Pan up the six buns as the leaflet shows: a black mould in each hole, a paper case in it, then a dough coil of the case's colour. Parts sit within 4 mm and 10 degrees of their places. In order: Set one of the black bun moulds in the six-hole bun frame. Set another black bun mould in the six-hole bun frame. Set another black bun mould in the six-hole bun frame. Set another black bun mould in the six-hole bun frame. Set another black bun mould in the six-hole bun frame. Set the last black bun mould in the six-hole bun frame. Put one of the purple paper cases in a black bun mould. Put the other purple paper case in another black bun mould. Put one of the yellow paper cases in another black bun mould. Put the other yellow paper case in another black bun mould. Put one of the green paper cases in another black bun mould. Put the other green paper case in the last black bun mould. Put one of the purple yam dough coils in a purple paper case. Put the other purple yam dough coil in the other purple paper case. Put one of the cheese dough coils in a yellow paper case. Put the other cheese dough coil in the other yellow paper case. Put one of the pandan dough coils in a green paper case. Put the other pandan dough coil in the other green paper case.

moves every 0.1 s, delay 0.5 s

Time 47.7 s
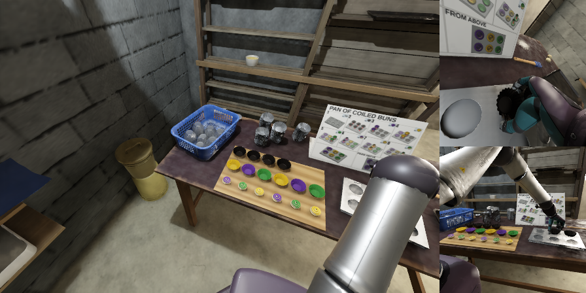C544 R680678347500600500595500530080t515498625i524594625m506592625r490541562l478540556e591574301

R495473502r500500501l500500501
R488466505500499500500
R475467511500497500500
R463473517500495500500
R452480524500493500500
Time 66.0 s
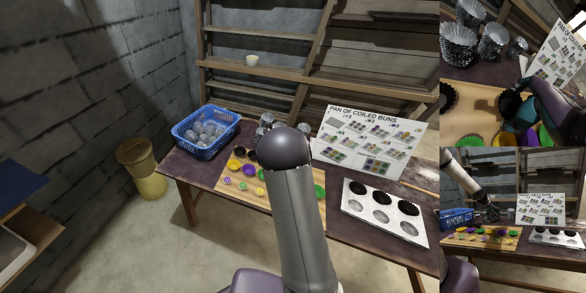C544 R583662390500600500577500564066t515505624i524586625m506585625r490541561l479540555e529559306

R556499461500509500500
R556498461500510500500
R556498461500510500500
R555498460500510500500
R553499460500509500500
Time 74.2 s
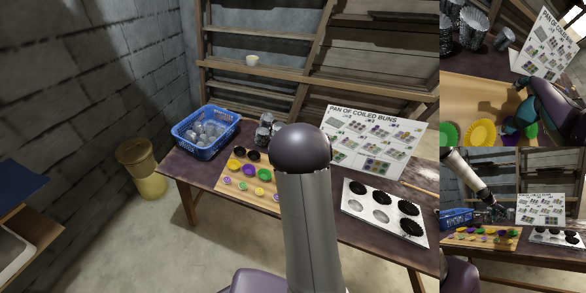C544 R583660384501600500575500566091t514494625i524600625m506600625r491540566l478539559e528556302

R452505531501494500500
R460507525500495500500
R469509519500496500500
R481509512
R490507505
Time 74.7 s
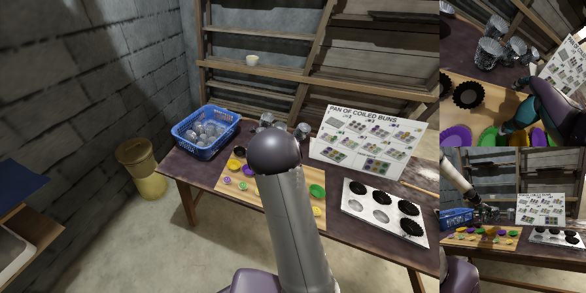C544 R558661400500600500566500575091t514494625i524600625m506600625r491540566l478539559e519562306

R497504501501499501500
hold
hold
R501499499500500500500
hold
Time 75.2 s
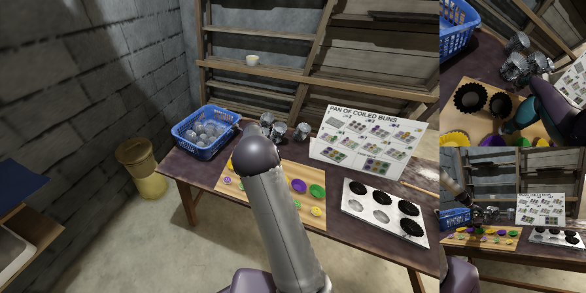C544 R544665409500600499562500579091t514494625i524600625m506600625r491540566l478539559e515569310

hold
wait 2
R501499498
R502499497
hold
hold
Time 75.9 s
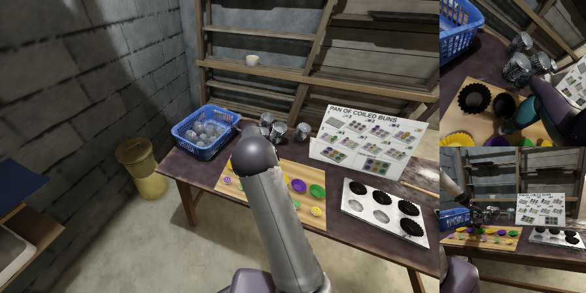C544 R543666410500600500561500579091t514494625i524600625m506600625r491540566l478539559e515570310

hold
R502507501
R504515502
R505523503
R506524503
R504521501
R502515500
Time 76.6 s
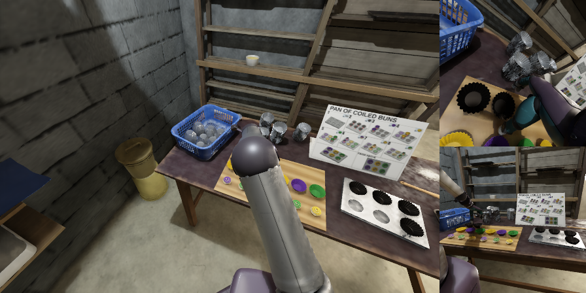C544 R543666410500600500561500579091t514494625i524600625m506600625r491540566l478539559e515570310

R501509499
hold
hold
hold
Rt501505500i500494500m500494500
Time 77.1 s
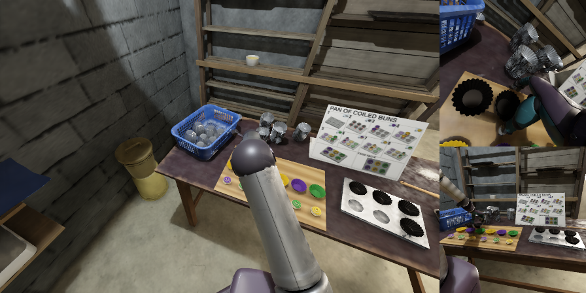C544 R545675411500600500561500579091t514494625i524600625m506600625r491540566l478539559e516575314

Rt501511500i500488500m500488500
Rt500510500i500488500m500488500
Rt500509500i500489500m500489500
Rt500508500i500495500m500495500
Rt500499500i499500500m501500500
Rt500502500i499499500m500500499r500501498l501500499
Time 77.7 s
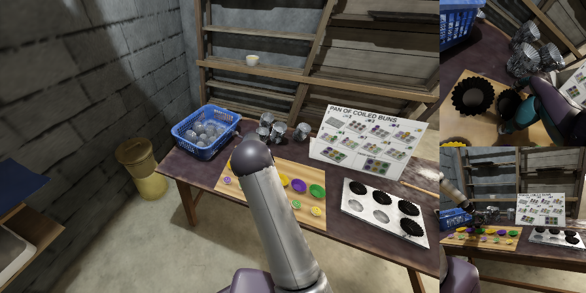C544 R545677411500600500561500579078t515500625i524593625m506593625r491540566l478539559e515576315

Rm500499500r500500497l501500498
Rt500504500i500497500l500500497
Rm500498500r499500497
Ri500497500l500501498
Rt500504500r500501498
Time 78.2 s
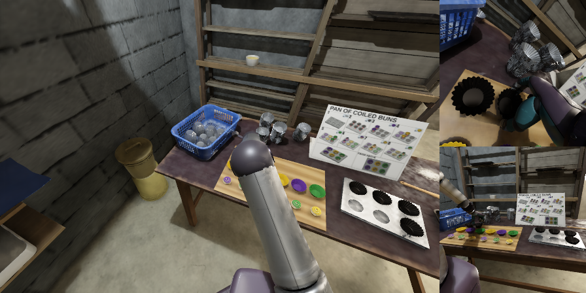C544 R545677411500600500561500579066t515504625i524587625m507585625r491540566l478539559e515576315

Ri500497500
hold
R500497499
R501491498
R502483497
R506472494
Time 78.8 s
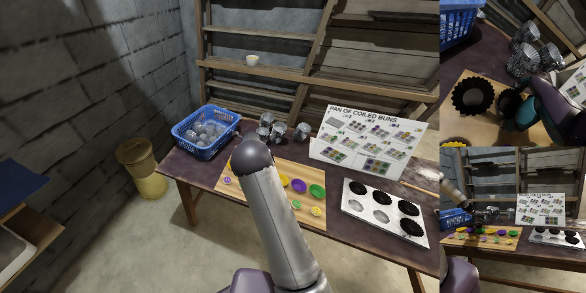C544 R545677411500600500561500579064t515506624i524586625m506584625r490541561l479540555e515576315

R512465491500501500500
R524466483500503500500
R537471474500505500500
R549481466500506500500
R556488462500507500500
R559495459500507500500
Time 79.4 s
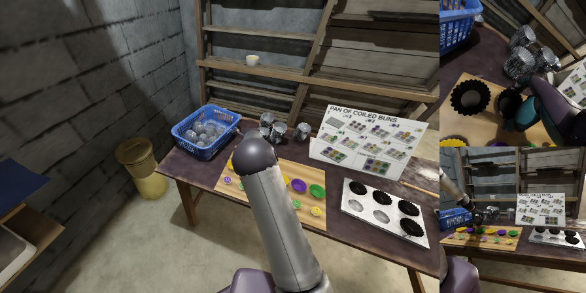C544 R547669410500600500561500579064t515506624i524586625m506584625r490541561l479540555e517571312

R560498458500508500500
R559499458500508500500
R558499459499508500500
R558498460499509500500
R557498461500509500500
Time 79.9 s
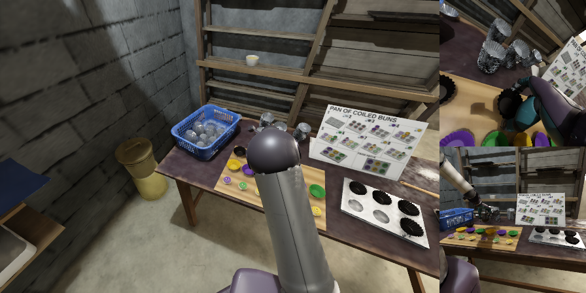C544 R567661396500600500568500573064t515506624i524586625m506584625r490541561l479540555e524560305

R557498462500510500500
R556499462500510500500
R556500462500510500500
R556500461500510500500
R556501459500510500500
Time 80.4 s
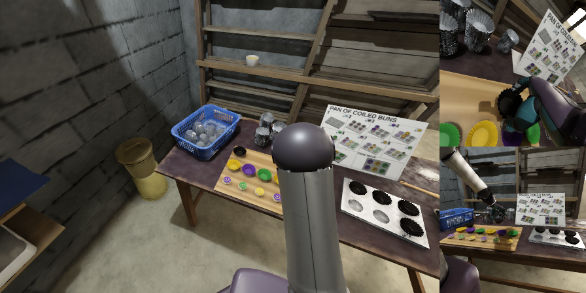C544 R592661379500600500577500564064t515506624i524586625m506584625r490541561l479540555e535554302

R557501459500510499500
R558501458500511499500
R560499458500511500500
R560499459500510500500
R559499460500510500500
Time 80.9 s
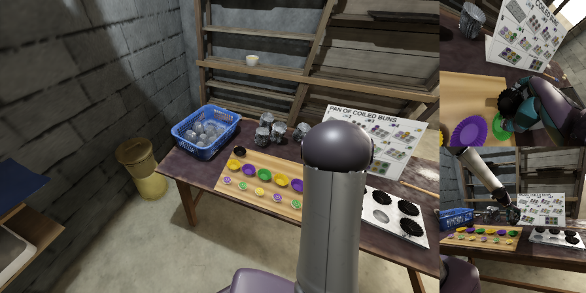C544 R614661364500600500585500553064t515506624i524586625m506584625r490541561l479540555e544551300

R558502460500509499500
R556505461500509500500
R553507463500509500500
R547508467500508500500
R537509474500506499500
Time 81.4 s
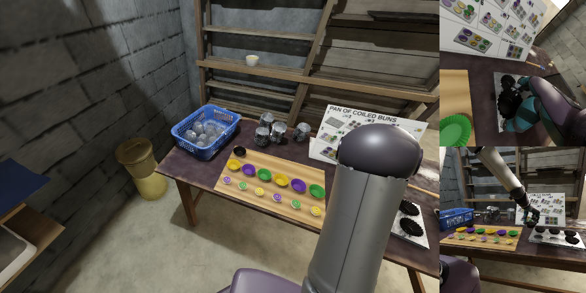C544 R643661345500600500593500538064t515506624i524586625m506584625r490541561l479540555e562551296

R527510481500504499500
R515509489t501504500
R506506494
hold
hold
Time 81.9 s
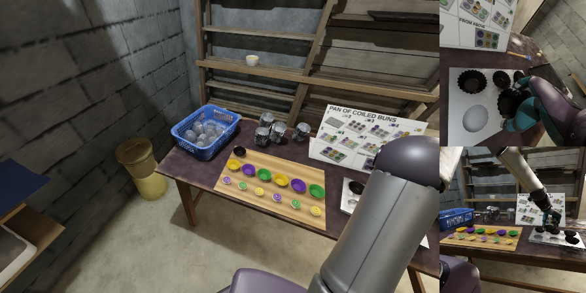C544 R664664330500600500597500526064t515506624i524586625m506584625r490541561l479540555e577555293

R499500499
hold
hold
hold
hold
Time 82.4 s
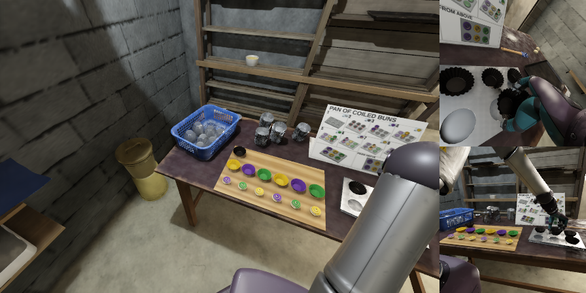C544 R669667327500600500597500524064t515506624i524586625m506584625r490541561l479540555e581557293

R499500500
R498500500
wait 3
R499506499
R498513498
R498521498
R498523499501500500500
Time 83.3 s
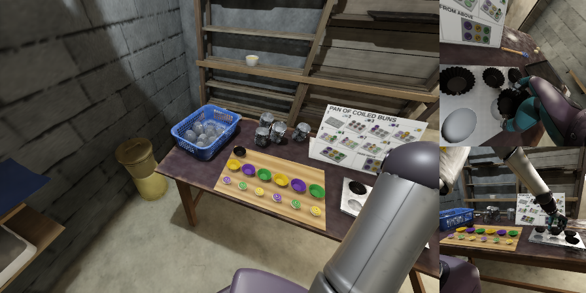C544 R668667327500600500597500524064t515506624i524586625m506584625r490541561l479540555e580557293

R498521499
R499516499
R499509499
R499505499
hold
hold
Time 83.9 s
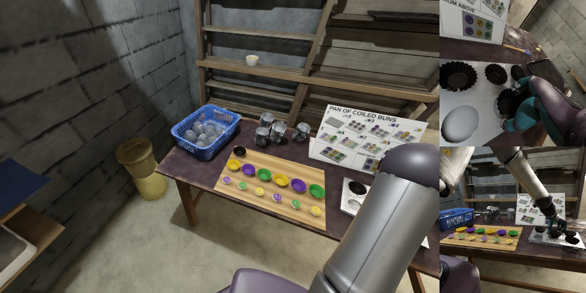C544 R668675327500600500597500524064t515506624i524586625m506584625r490541561l479540555e583561296

R499499499t500502500i500498500
R500498499t500501500i500499500m500499500
Rt500499500i500501500m500501500
R500498499t500497500i500503500m500504500
Rt500495500i500505500m500506500
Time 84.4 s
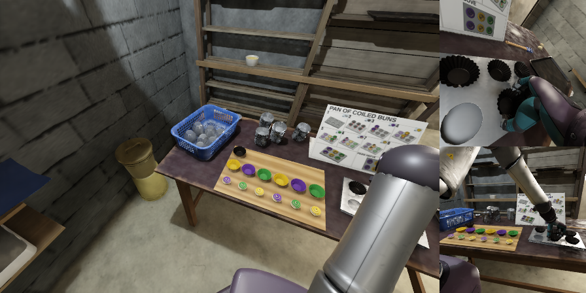C544 R667678327500600500597500524064t515506624i524586625m506584625r490541561l479540555e584563297

Rt500488500i500513500m500514500r500500502l500500502
Rt500491500i500511500
Rr500500503
R500493500i500501500l500500502
R500486499r500500502
R497475501500499500500r500500502
R492467504500498500500l500499501
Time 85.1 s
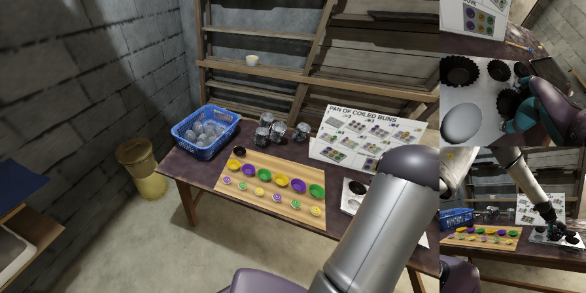C544 R667678327500600500597500524079t515498625i524594625m506592625r490541561l479540556e584562297

R480465512500495500500
R468469519500492500500
R455477527500489500500
R448484533500486500500l501500500
R443491536500485501500
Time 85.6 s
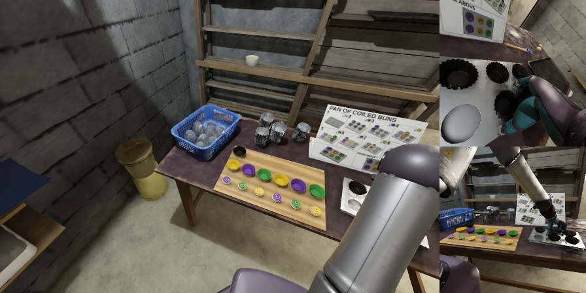C544 R667672327500600500597500524091t515494624i524600625m506599625r490541565l478540559e581558294

R442496537500484501500
R442500537500484500500
R444502537500484500500
R444503536500484500500
R444502535500483501500
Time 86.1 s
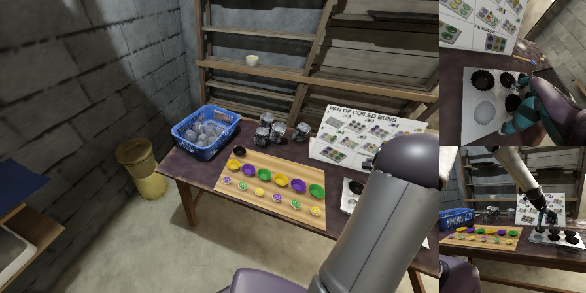C544 R653662336501600500593499536091t515494624i524600625m506599625r490541566l478539559e571551292

R442501533500483501500
R442500531500483500500
R441499532500484500500
R442498534501484500500
R442497537501484500500
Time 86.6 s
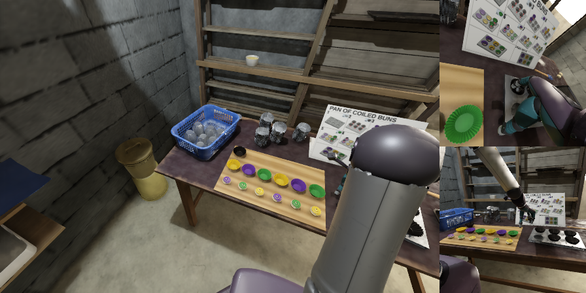C544 R628661353500600500582500558091t515494624i524600625m506599625r490541566l479539559e560548293

R443495538500484500500
R442496538500484501500
R443498537500484501500e494506508
R443500536500484501500e495508510
R444500536501485500500e493510513
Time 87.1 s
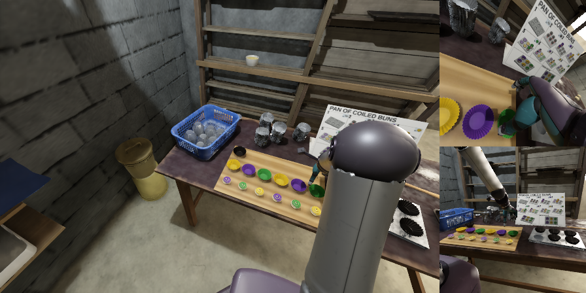C544 R603662368500600500565500576091t515494624i524600625m506599625r490541566l479539559e552547294

R444498537501485500500
R444498537501486500500
R443498535500486500500
R441499534500487500500
R441500533500487500500
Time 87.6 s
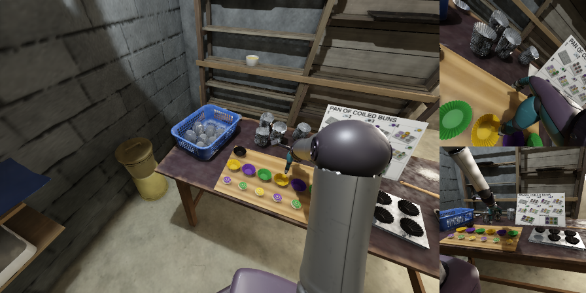C544 R575661387500600499542501591091t515494624i524600625m506599625r490541566l479539559e546550298

R442502534501488501500
R447503534501488501500
R453504532501490501500
R463505525501492500500
R472507518500494500500
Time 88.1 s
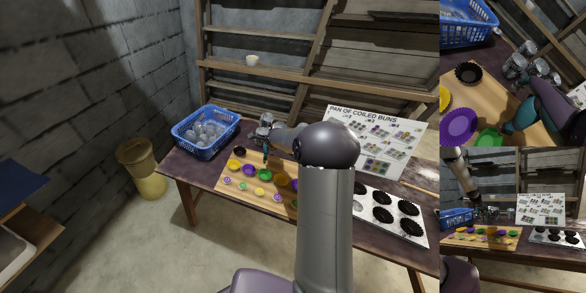C544 R552661402500600500524500597091t515494624i524600625m506599625r490541566l479539559e542555304

R483507511
R492506505
R497504501501499500500
hold
hold
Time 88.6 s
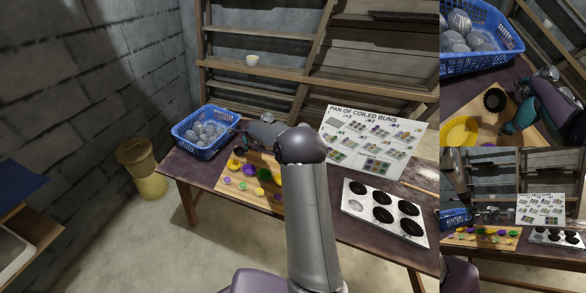C544 R530663416500600500507500600091t515494624i524600625m506599625r490541566l479539559e537565312

hold
hold
hold
R501498498
hold
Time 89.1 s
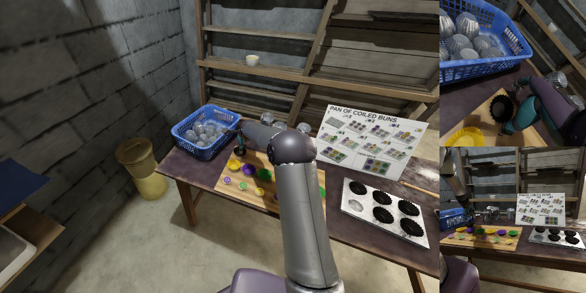C544 R525665419500600500504500600091t515494624i524600625m506599625r490541566l479539559e536569315

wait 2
R501506499
R501514500
R501523499
R501526499
R501523498
R501516498
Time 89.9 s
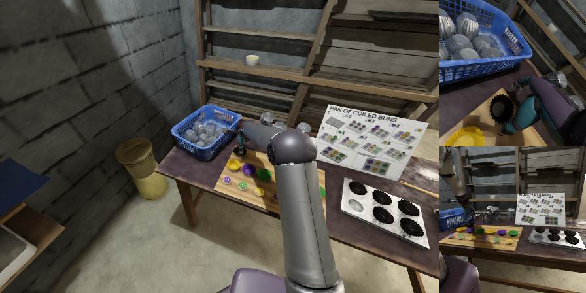C544 R525665419500600500504500600091t515494624i524600625m506599625r490541566l479539559e536569315

R501508499
R501503499
hold
hold
hold
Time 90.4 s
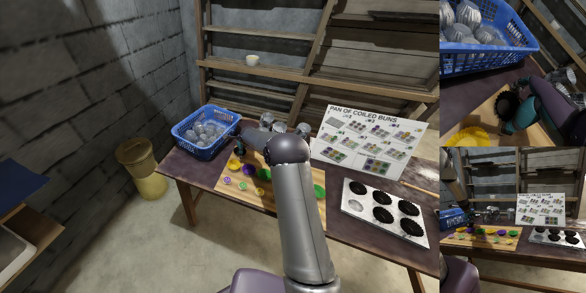C545 R526675419500600500503500600091t515494624i524600625m506599625r490541566l479539559e535574318

Rt500512500i500488500m500488500
hold
Rt500511500i500489500m500488500
Rt500509500m500495500
Rt500499500i500501500m500499500
Rt500504500i499498500m500499500r500500499
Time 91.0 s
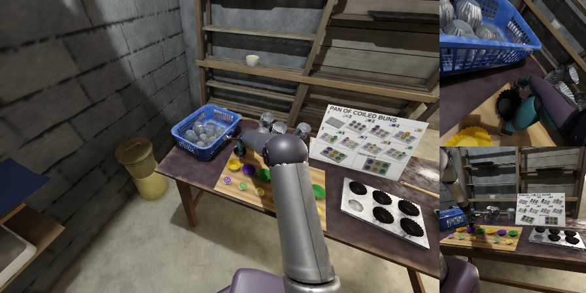C544 R526676419500600500504500600090t515494624i524600625m506599625r490541566l479539559e535575318

Rr500500497l500500498
hold
Rt500504500i500497500m500498500r500500497l500500497
hold
Rr499501498l500501498
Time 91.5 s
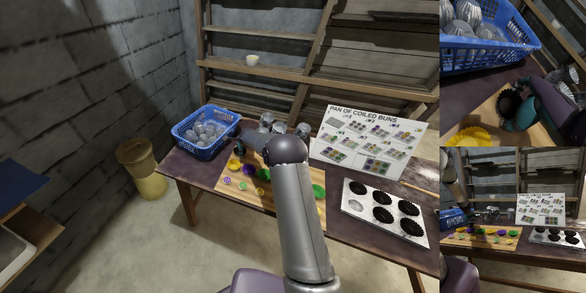C544 R526677419500600500504500600068t515504624i524589625m506587625r490541566l479539559e535575318

hold
R500495499
R500488499
R503477498
R507468495500502501500
R518465489500504501500
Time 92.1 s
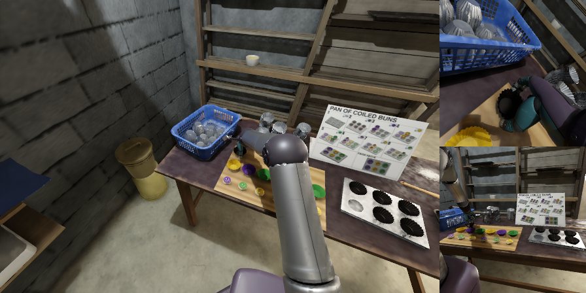C544 R526676419500600500504500600067t515505624i524588625m506587625r490541561l478540555e535575318

R531470481500507500500
R543478473500510500500
R551484466500513500500
R555489462500514500500
R557495461499515500500
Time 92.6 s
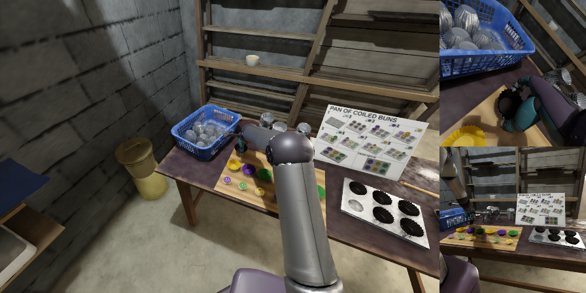C545 R528667418500600500506500600067t515505624i524588625m506587625r490541561l478540555e537569315

R559499462499516500500
R560500462499516500500
R559499461500516500500
R556500461500516500500
R555501460500517500500
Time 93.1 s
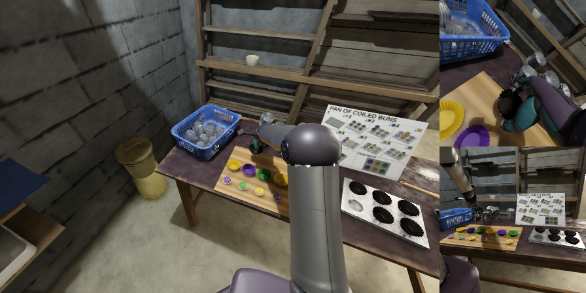C544 R547661406500600501522499598067t515505624i524588625m506587625r490541561l478540555e539559307

R555501460500517500500
R557499460500518500500
R559498461500518500500
R561498462499518499500
R561499461499518499500
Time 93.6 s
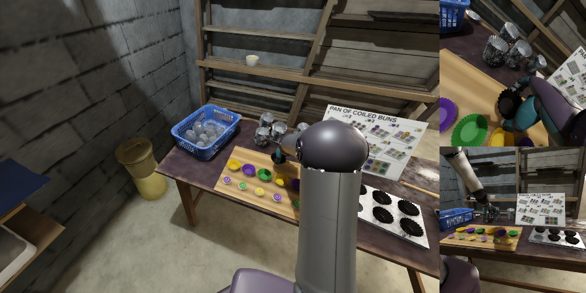C544 R572661390499600500545500589067t515505624i524588625m506587625r490541561l478540555e542552300

R560499461499519500500
R559500461500519500500
R559500463500519500500
R557500464500519500500
R555500464500519500500
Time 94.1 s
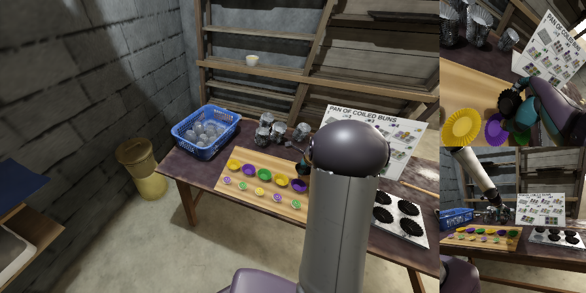C544 R597661373500600500567500574067t515506624i524588625m506587625r490541561l478540555e545549296

R553502462500518499500
R550504462500517499500
R547506465500516500500
R540508472500513500500
R531510479500510500500
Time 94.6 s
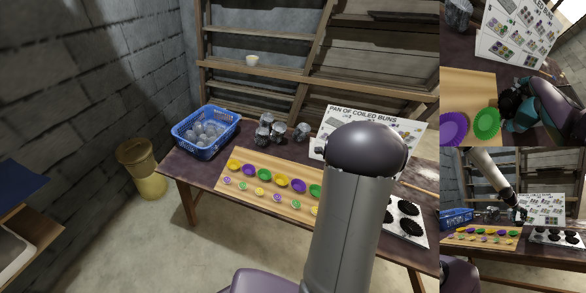C544 R625661355499600500587501549066t515506624i524588625m506587625r490541561l478540555e553550296

R520510487500507499500
R511509492
R504506496
hold
hold
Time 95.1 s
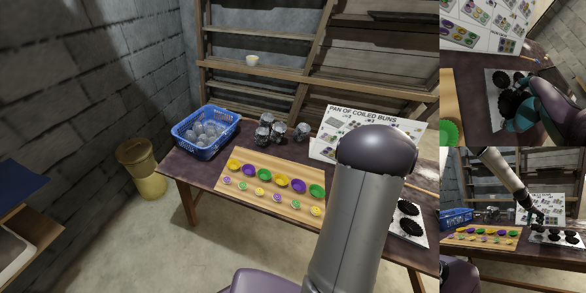C544 R644664342499600500596501529066t515506624i524588625m506587625r490541561l478540555e561554299

hold
hold
hold
hold
R499500500
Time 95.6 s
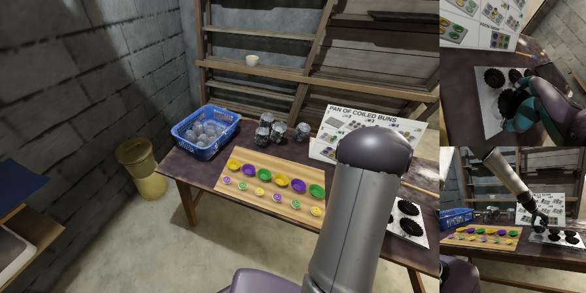C544 R647667340500600500597500525066t515506624i524588625m506587625r490541561l478540555e563556301

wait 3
R500507499
R500514499
R499521499
R499522499t501505500i500497500m500497499
R499520498
R500515497
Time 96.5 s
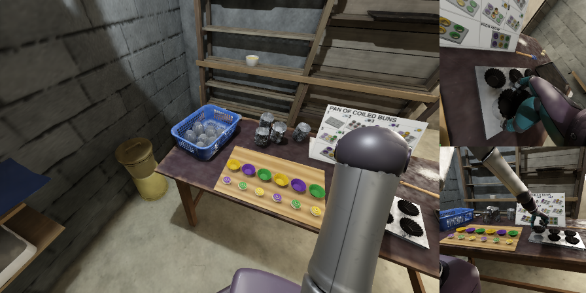C544 R647667340500600500597500525066t515506624i524588625m506587625r490541561l478540555e562556301

R501510497
R501506498
hold
hold
hold
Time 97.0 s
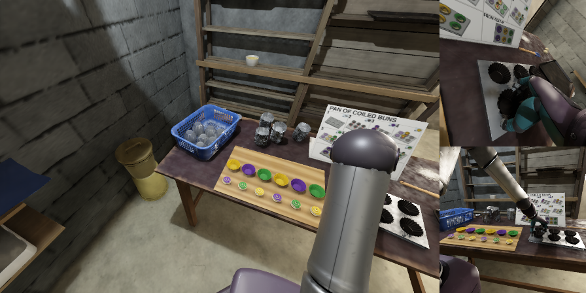C544 R647676340500600500597500525065t515506624i524587625m506586625r490541561l478540555e564561306

Rt500503500i500498500m500498500
R500498500t500501500i500499500m500499500
Rt500499500i500501500m500501500
Rt500497500i500504500m500503500
Rt500495500i500506500m500505500
R500499499t500488500i500512500m500513500r500500502l500500502
Rt500490500i500509500l500499503
R500498499t500495500m500507500r500500502
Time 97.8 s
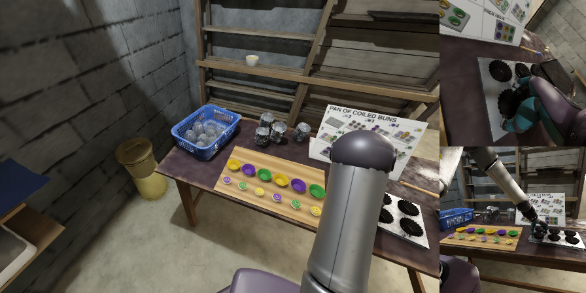C544 R647678340500600500597500525066t515506624i524587625m506586625r490541561l478540555e565562306

R500493498r500500502l501499502
R499485498r500500502
R495474500500499500500l501500501
R488466503500497500500r500499501l500500501
R475465510500493500500r500499501
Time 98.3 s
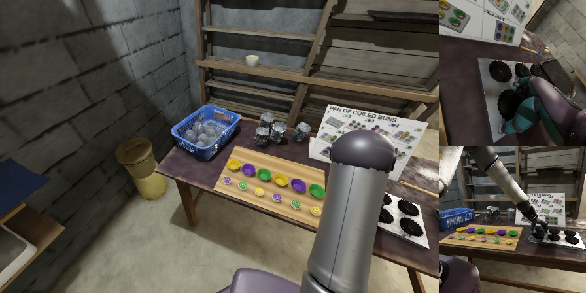C544 R647678340500600500597500525089t515494624i524600625m506598625r490541562l478540557e565562306

R462470516500490500500
R450480522500486501500
R443489524500484501500
R439496524500482500500
R438500524500481500500
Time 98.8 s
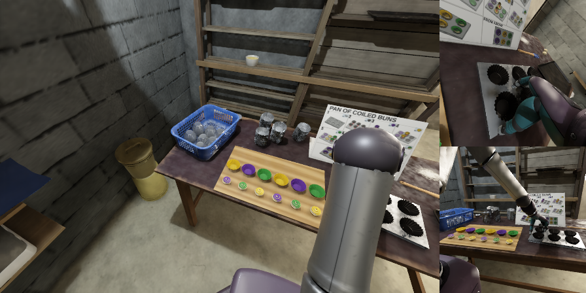C544 R646670340500600500596500527091t515494624i524600625m506600625r490541565l479539559e562557302

R438501525500481500500
R439501527500482501500
R443502525500483501500
R448504522500484500500
R459508516500487500500
